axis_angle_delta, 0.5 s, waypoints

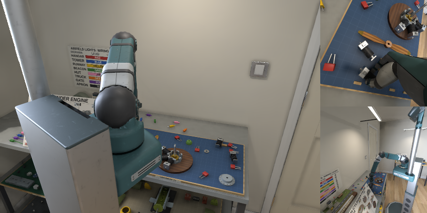R 418 375 35, 0 60 -80, 0 -80 -60, 12, tips 15 27 125, 16 64 126, 7 43 74. Base. Camera -278 -458 794, 66 59 -47, 66 -75 -1

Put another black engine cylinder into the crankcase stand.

position: 0.0 0.1 1.6; rotation: 0.00 -0.40 0.91 0.1; gripper: 0.0; thumb: 0.2 2.3 -0.8; index: 0.3 -1.9 -0.8; middle: 0.0 0.0 -0.5
base: 0.0 0.0 0.0
